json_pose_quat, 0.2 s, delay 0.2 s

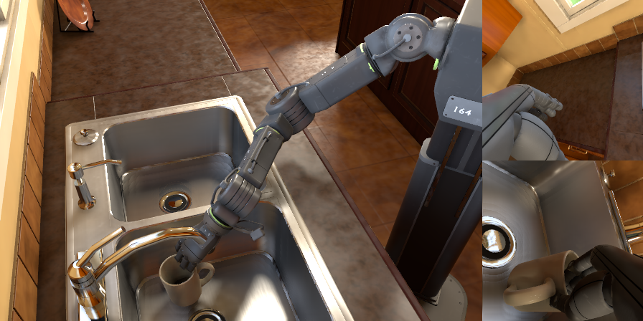R 565 -472 114, -7 -34 -94, 98 -21 0, 0, tips 14 37 103, 18 49 104, 6 46 105, -10 49 103, -23 46 92. L 538 -12 587, 0 0 -100, -100 0 0, 81, tips 13 10 103, 18 -89 104, 3 -90 105, -11 -90 102, -24 -88 86. Camera 1004 -115 943, -64 -35 -68, -48 88 0
{"right": {"position": [0.565, -0.472, 0.114], "rotation": [0.110, 0.764, 0.620, -0.137], "gripper": 0.000, "thumb": [0.014, 0.037, 0.103], "index": [0.018, 0.049, 0.104], "middle": [0.006, 0.046, 0.105], "ring": [-0.010, 0.049, 0.103], "little": [-0.023, 0.046, 0.092]}, "left": {"position": [0.538, -0.012, 0.587], "rotation": [0.001, 0.707, -0.707, -0.002], "gripper": 0.081, "thumb": [0.013, 0.010, 0.103], "index": [0.018, -0.089, 0.104], "middle": [0.003, -0.090, 0.105], "ring": [-0.011, -0.090, 0.102], "little": [-0.024, -0.088, 0.086]}}

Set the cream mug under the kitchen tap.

{"right": {"position": [0.544, -0.417, 0.114], "rotation": [0.105, 0.783, 0.597, -0.140], "thumb": [0.016, 0.071, 0.080], "index": [0.017, 0.032, 0.095], "middle": [0.004, 0.032, 0.097], "ring": [-0.010, 0.042, 0.100]}, "left": {"position": [0.538, -0.013, 0.587], "rotation": [0.000, 0.707, -0.707, -0.001]}}
